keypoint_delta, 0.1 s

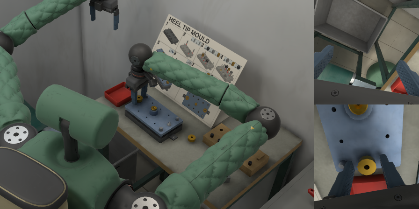R 0 1215 1406, 1 100 0, -64 1 -77, 45. L -164 1093 1756, 0 100 0, 84 0 -54, 110. Camera 1283, 4 66 75, 100 -6 0

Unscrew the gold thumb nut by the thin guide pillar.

R500499499510500490489500513 L500500500501500500501500500
